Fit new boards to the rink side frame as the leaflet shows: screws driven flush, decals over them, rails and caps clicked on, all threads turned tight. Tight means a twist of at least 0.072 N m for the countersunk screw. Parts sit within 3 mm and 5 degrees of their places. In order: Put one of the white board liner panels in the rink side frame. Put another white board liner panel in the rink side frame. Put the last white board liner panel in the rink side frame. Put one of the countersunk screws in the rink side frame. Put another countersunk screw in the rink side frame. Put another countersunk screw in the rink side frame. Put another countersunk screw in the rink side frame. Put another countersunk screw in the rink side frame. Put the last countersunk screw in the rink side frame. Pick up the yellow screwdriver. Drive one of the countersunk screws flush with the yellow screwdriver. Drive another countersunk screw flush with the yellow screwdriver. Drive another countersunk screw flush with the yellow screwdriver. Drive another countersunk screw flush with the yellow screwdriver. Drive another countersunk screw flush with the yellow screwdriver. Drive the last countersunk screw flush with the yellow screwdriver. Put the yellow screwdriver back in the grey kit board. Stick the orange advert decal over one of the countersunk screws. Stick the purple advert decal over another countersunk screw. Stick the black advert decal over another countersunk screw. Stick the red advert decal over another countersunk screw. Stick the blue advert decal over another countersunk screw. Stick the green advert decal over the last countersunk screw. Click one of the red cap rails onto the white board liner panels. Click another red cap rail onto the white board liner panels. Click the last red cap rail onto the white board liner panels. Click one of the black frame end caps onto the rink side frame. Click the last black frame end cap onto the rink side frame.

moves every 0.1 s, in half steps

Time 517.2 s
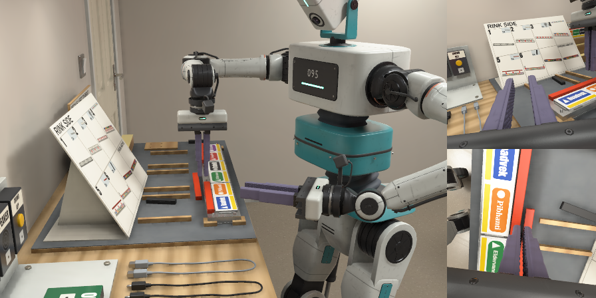C516 R481616579499600499400499491000e475554652 L507602511406500533533500594024e636567479

R482494606
R482502606
R479510606
R478516605503498500500
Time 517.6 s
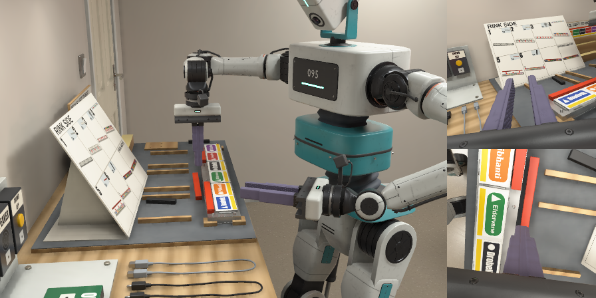C516 R477617602500600499400499490000e477555675 L507602511406500533533500594024e636567479

R479518603
R484516590e533500581
R489514569e528494560
R491508543e518496536
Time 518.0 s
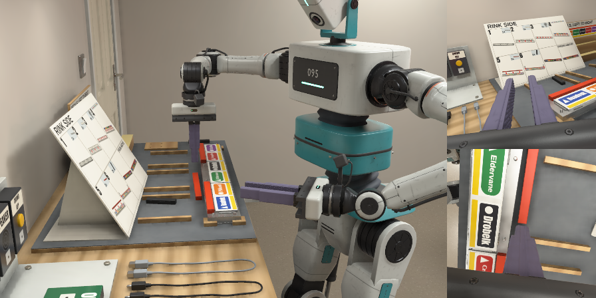C516 R474621620500600499401499489000e483555694 L507602511406500533533500594024e636567479

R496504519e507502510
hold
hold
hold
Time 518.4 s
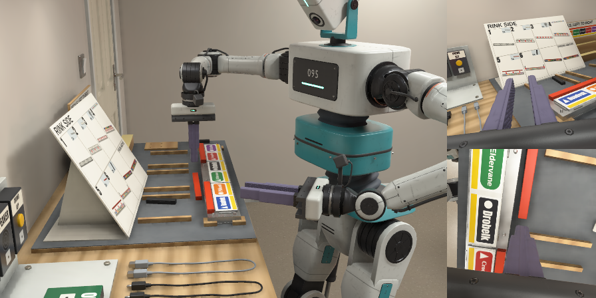C516 R473621621500600500401500489000e484555696 L507602511406500533533500594024e636567479

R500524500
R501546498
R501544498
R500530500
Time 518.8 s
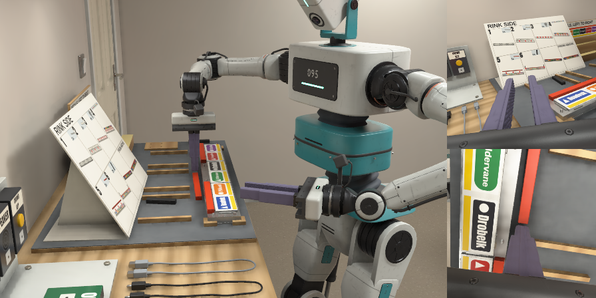C516 R473628621500600500401500489000e484558695 L507602511406500533533500594024e636567479

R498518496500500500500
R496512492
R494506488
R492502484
